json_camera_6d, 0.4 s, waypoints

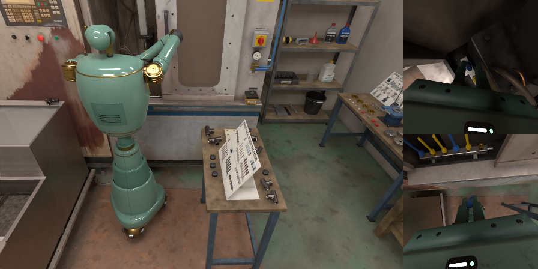R -436 -398 1840, -11 47 88, 98 -9 17, 11. L -744 -469 2116, -35 55 75, 63 -45 63, 21. Base. Camera 1991, 3 -80 -61
{"right": {"position": [-0.436, -0.398, 1.840], "rotation": [-0.155, -0.879, 0.451, 0.982, -0.087, 0.168], "gripper": 0.011}, "left": {"position": [-0.744, -0.469, 2.116], "rotation": [-0.688, -0.700, 0.190, 0.633, -0.452, 0.628], "gripper": 0.021}, "base": [0.000, 0.000, 0.000]}

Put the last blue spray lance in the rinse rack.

{"right": {"position": [-0.436, -0.398, 1.840], "rotation": [-0.159, -0.881, 0.446, 0.981, -0.090, 0.171], "gripper": 0.000}, "left": {"position": [-0.713, -0.484, 2.060], "rotation": [-0.682, -0.706, 0.191, 0.638, -0.447, 0.627], "gripper": 0.021}, "base": [0.000, 0.000, 0.000]}
